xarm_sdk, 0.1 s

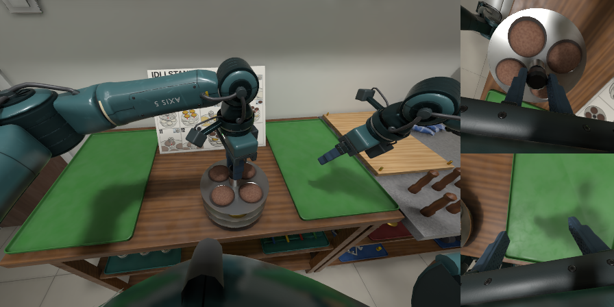R 421 -329 153, 38 14 -91, 35 -94 0, 90. L 392 -48 158, -1 0 -100, 96 27 0, 31. Base. Camera 111 -8 480, 72 -8 -69, -11 -99 0
right.set_servo_cartesian([420.6, -328.9, 153.1, -179.9, -24.1, 20.2])
right.set_gripper_position(699)
left.set_servo_cartesian([392.5, -47.9, 158.1, -179.8, -0.3, 105.4])
left.set_gripper_position(237)
base.move(0.0, 0.0, 0.0)

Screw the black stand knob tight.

right.set_servo_cartesian([421.1, -329.0, 152.7, -179.9, -24.1, 20.2])
left.set_servo_cartesian([394.5, -48.1, 157.1, -179.8, -0.3, 104.9])
left.set_gripper_position(136)
base.move(0.1, -0.1, 0.0)
